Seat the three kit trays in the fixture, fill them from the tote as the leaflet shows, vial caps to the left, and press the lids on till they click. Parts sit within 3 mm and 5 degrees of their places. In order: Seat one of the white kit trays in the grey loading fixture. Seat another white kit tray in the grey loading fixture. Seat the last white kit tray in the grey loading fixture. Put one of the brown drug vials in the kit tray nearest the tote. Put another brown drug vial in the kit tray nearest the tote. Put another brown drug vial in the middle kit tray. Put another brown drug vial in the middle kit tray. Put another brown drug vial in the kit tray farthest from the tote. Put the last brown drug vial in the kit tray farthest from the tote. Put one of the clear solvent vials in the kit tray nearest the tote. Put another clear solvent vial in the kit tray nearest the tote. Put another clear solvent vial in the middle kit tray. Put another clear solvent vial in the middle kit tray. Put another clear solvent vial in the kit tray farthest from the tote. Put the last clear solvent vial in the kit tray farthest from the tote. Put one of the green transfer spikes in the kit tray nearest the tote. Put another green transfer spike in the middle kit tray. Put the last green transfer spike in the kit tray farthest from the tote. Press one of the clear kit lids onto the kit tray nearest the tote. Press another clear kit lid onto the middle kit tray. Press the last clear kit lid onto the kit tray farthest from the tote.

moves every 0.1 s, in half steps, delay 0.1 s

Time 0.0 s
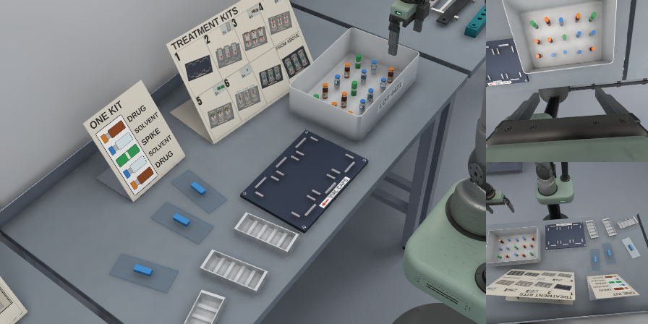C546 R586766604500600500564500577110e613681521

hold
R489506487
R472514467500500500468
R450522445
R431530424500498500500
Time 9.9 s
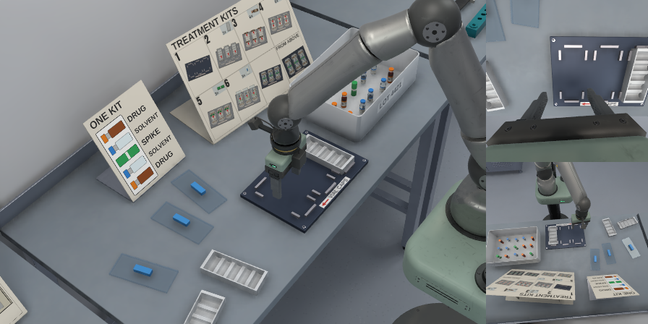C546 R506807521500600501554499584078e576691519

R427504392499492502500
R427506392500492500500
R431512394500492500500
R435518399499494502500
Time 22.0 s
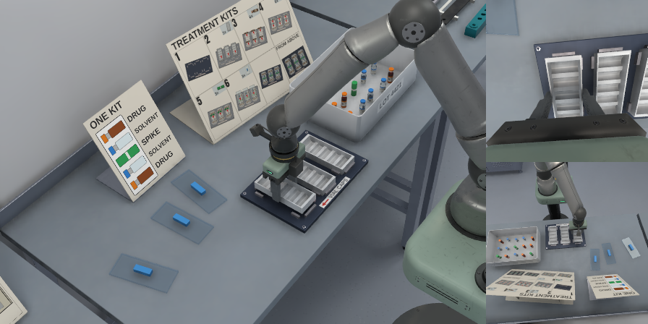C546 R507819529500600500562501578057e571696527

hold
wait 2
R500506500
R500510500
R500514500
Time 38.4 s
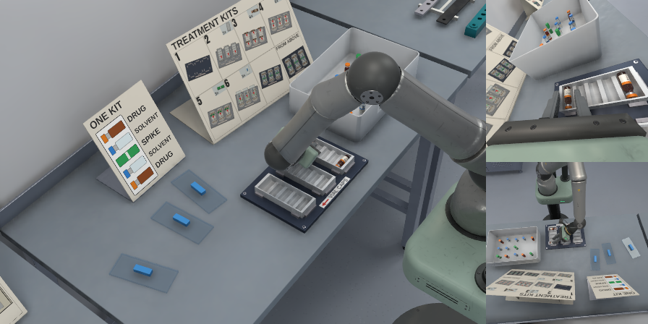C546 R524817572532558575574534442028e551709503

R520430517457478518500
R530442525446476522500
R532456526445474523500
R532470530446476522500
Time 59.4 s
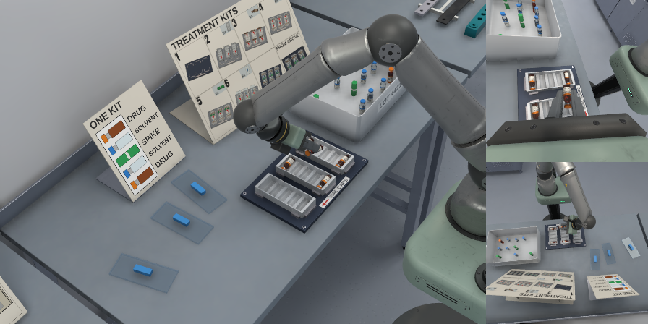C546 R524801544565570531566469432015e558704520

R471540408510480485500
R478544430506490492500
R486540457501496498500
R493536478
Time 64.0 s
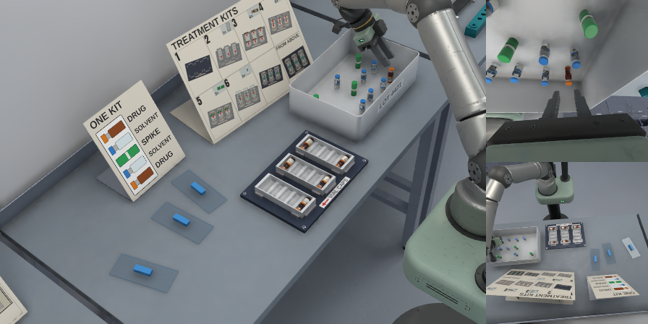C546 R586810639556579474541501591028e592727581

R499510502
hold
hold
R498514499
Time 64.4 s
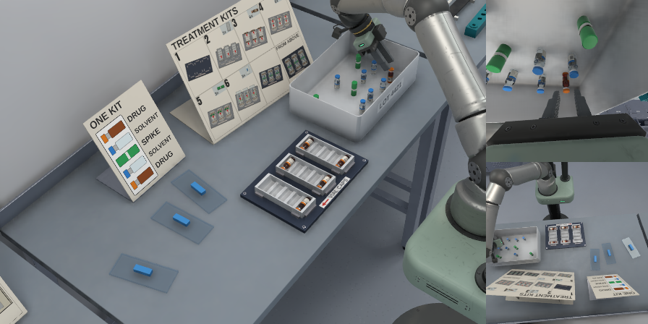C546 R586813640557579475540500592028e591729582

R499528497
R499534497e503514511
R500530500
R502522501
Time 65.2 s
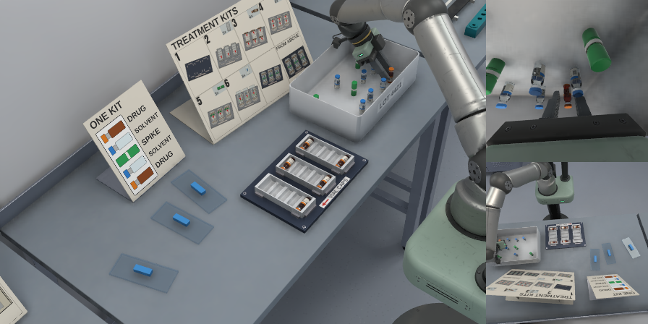C546 R586821640557579475540500592028e591733584

hold
hold
hold
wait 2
R500472500
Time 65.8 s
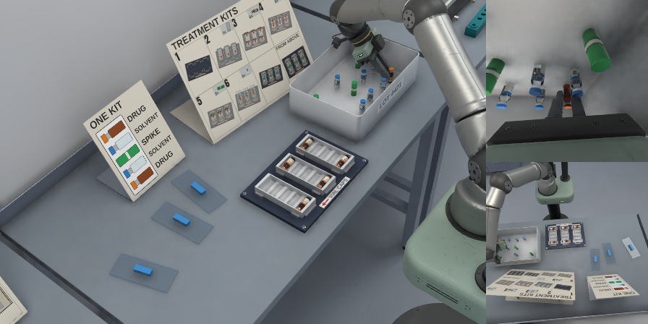C546 R586821640557579475540500592015e591733584

R497438496500502500500
R486408484502506505500
R471394469502514513500
R452404446505526521500
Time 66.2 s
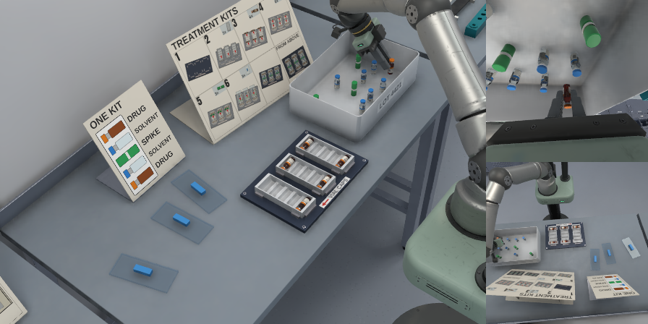C546 R585809638555580475541500591015e592726580

R432424427509536530500
R421450414515546537500
R415470407521556542500
R413488403526560541500
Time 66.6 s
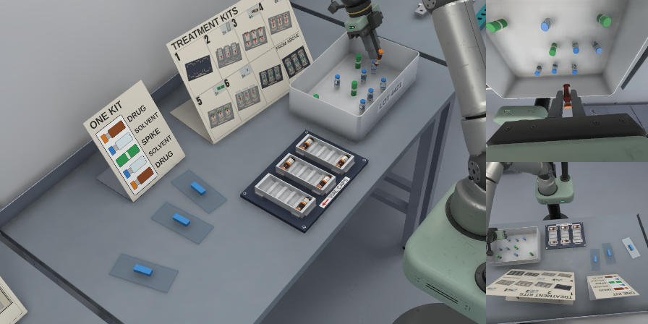C546 R571792624530591471563504578015e598708568

R412496400530562538500
R412500400533562535500
R415502404538560531500
R422502412537556524500
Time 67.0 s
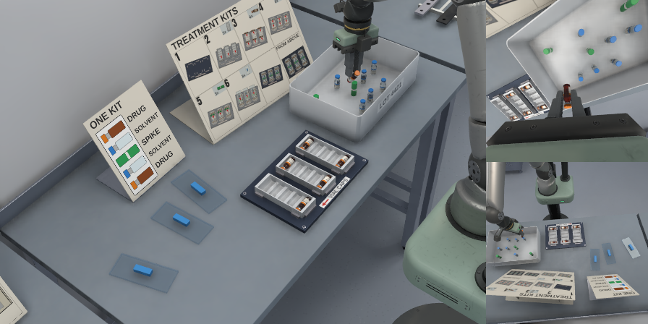C546 R552791602492599488589512544015e604690544

R431502419534550517500
R440502428530544516500
R450502440526538511500
R456502450523534507500
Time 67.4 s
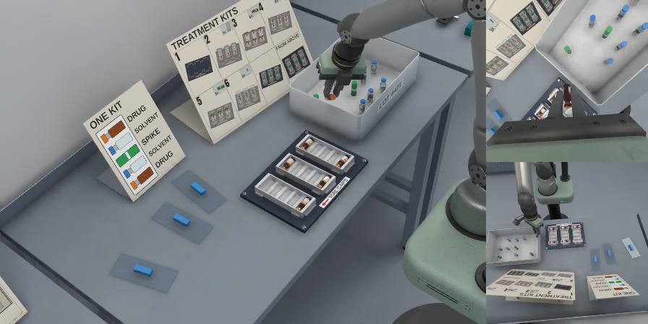C546 R537791584479596521598519512015e604682523

R457502453522532505500
R457500448522532505500
R455502447523534503500
R453502447526538502500e448514491
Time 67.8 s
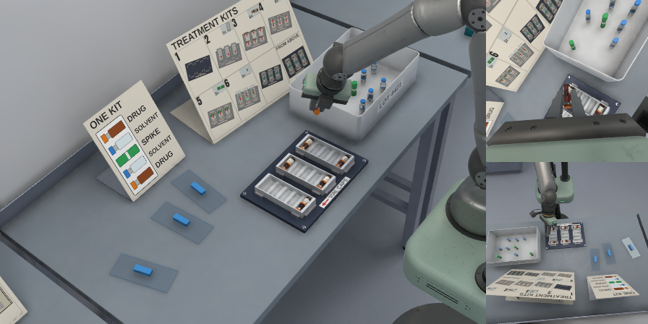C546 R527792573483589541597523491015e599682516

R449502446527538500500
R440506437532546499500
R423516417539558495500
R415532407539558493500
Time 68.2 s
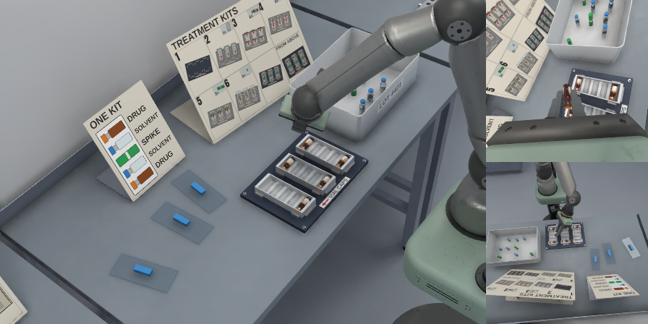C546 R516792560499578562591527468015e584687513

R422550408534550491500
R439566426522536491500
R458576451512522495500
R479570476505510498500
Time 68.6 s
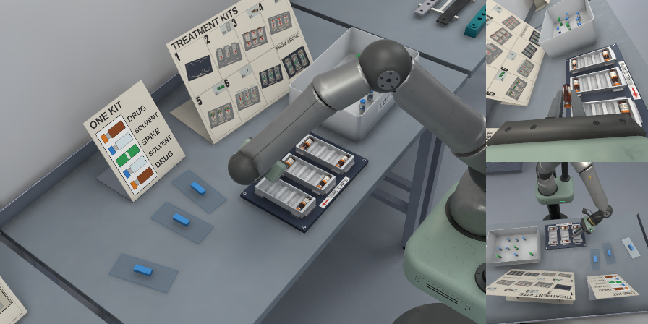C546 R499802541528560575576533444015e551708505

R491556491503504499500
R497536496
hold
R500502500
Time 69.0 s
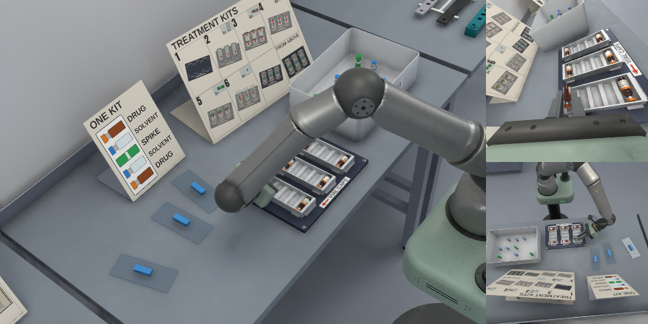C546 R496814538533558575573534441015e542719502

hold
hold
R500504500
R500510500
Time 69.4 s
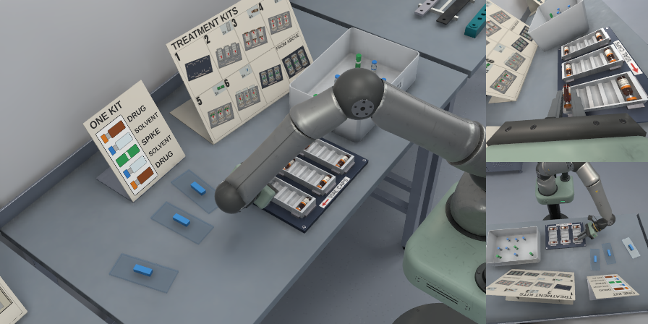C546 R496815538533558575573534441015e542719502

R500516500
R500518500
R500514500
R500510500500500500513
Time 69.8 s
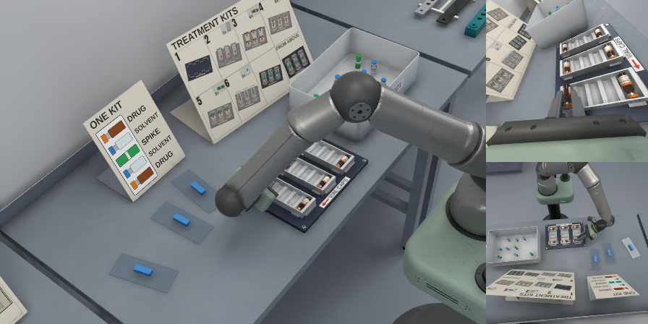C546 R496818538533558575573534441015e541720502

R500506500
hold
hold
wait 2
R503474504
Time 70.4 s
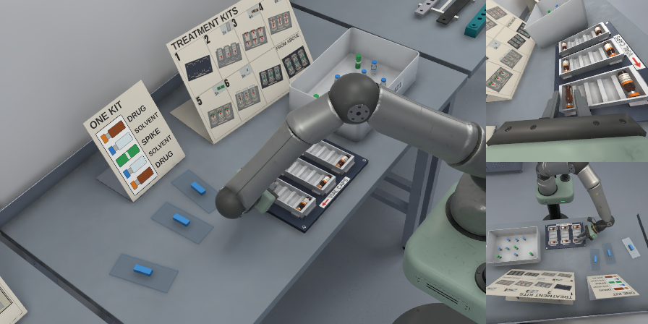C546 R496819538533558575573534441028e541721502

R507446513e527464514
R523432539
R538434569497500501500
R551448592486496506500
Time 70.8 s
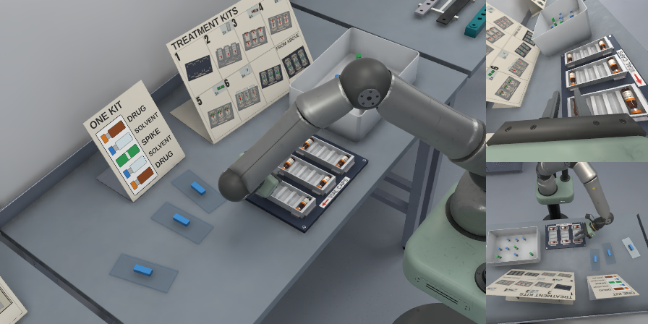C546 R500808544533558575573534441028e546714504

R558464605473494513500
R560478610460492520500
R559488607450490526500
R560494606444490530500
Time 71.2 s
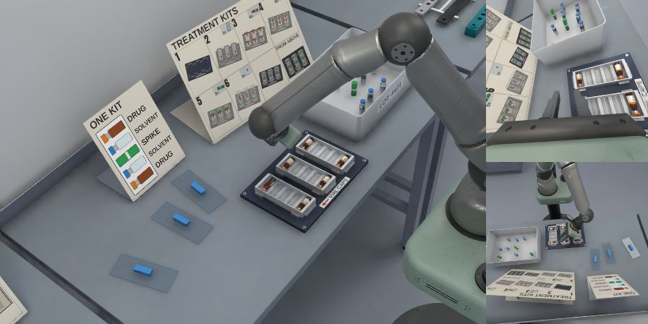C546 R512801567521577560573528438028e564698517

R559496603444492530500
R556496601446494531500e572484560
R552496599448494531500e551498558
R552498599449496532500e540514575
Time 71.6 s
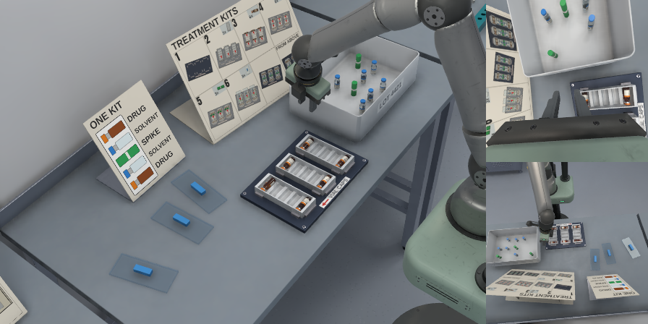C546 R525800589499597523571517432028e585690531

R557500604446498535500e536530595
R556502605445498537500
R555504603446500539500
R556514601449502537500
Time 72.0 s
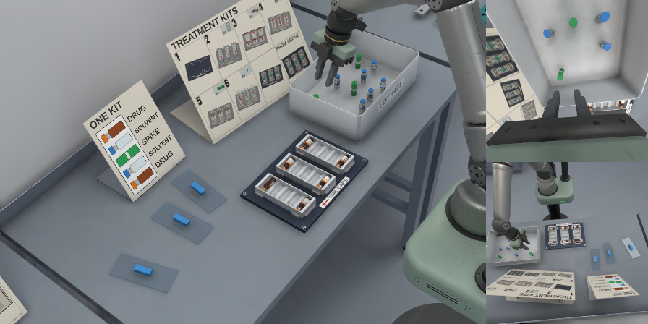C546 R537800612473595485569508428028e593697551

R554524596455502531500
R543540578468500522500
R533550558482500513500
R517548532490500506500
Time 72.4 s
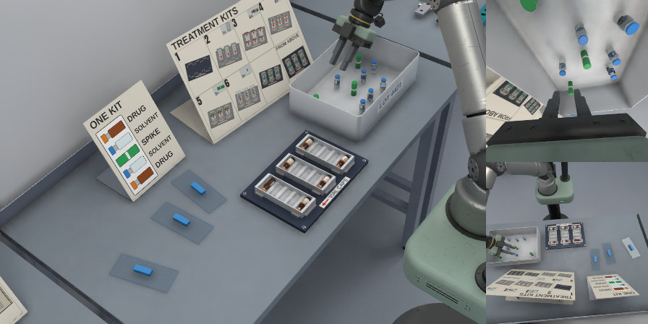C546 R548806632454580461567501425028e603717577

R508544515
R503526504
R500510500
hold
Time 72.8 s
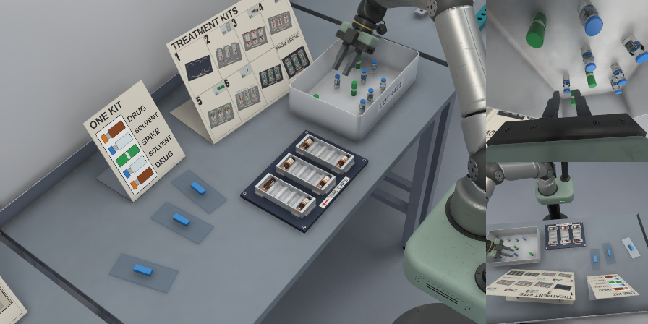C546 R550813635453578458567500425028e604726584

hold
R500514500
R500526500
R498532499
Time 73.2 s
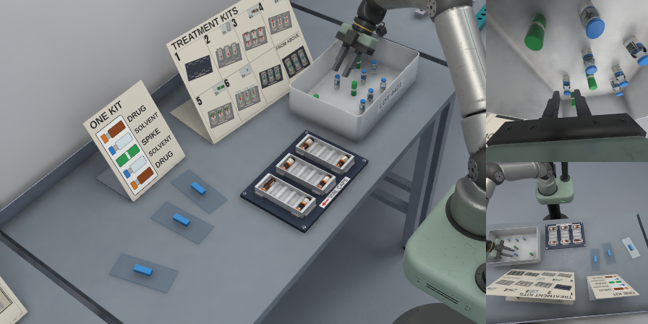C546 R550815635453578458566500425028e604727584

R499530497
R501524498
R500514500
R500506500
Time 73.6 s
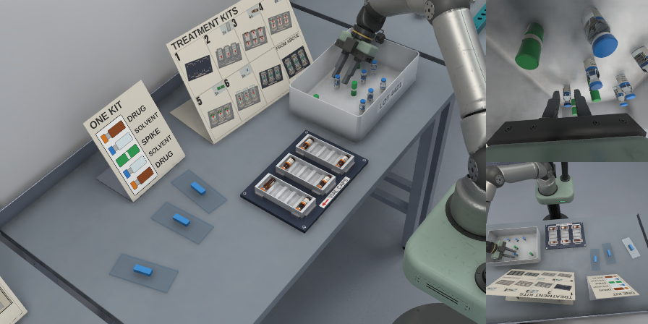C546 R550821635453578458567500425028e603729585

hold
R500500500500500500483
hold
R500502500
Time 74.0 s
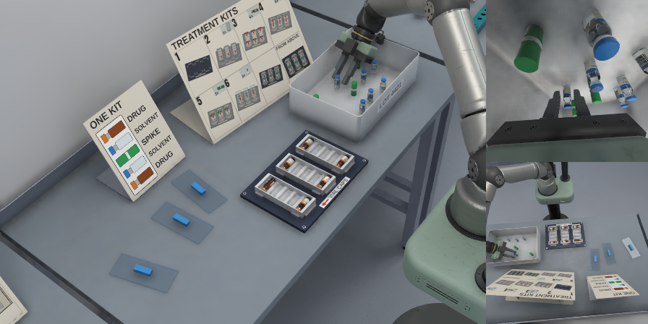C546 R550821635453578458567500425015e603730586

hold
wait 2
R500474496
R497446485502500496500
R492430451510498485500
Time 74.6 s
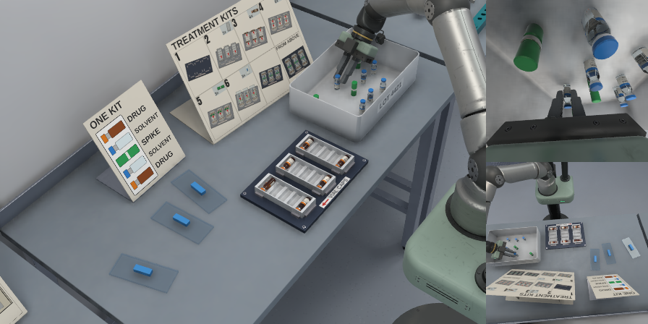C546 R550819635453578458566500425015e604729585

R488434419520496470500
R487444408532492456500
R490456411538490448500
R490464416539488446500
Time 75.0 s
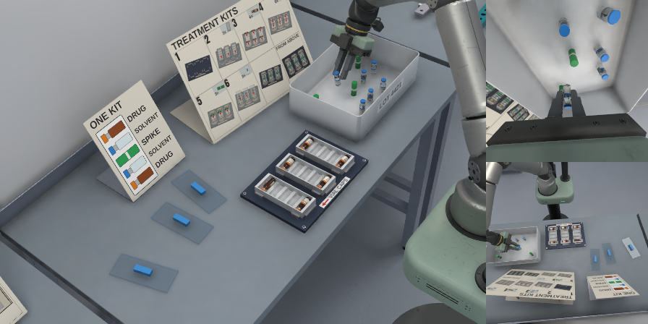C546 R548806620471591470568497427015e597707566

R488468415539488446500
R486470414542488445500
R487472412544486446500
R485476411544484446500e462484413
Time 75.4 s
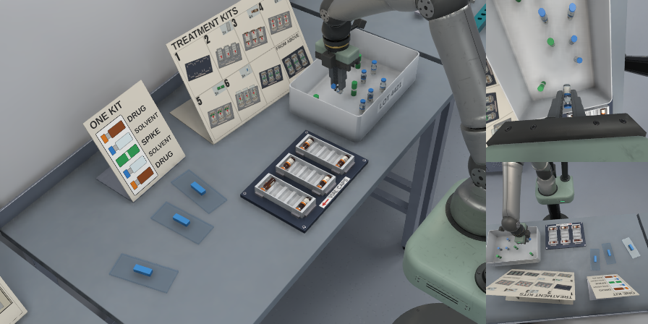C546 R545799601511599499572491431015e586693540

R485480411545484449500e458496424
R483488410545484449500
R483500406545482451500
R483526403539484459500
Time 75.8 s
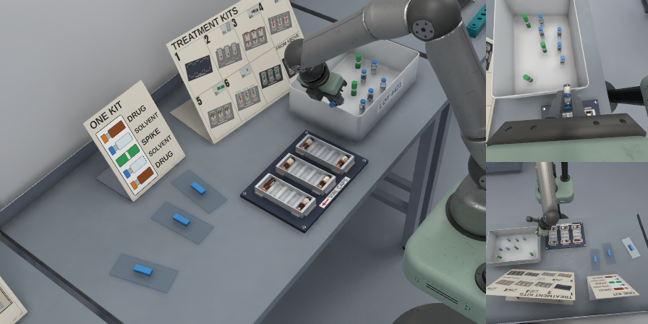C546 R542794581545583533575485436015e577692522

R484550404528488472500
R490570432515494485500
R495576461
R498566486
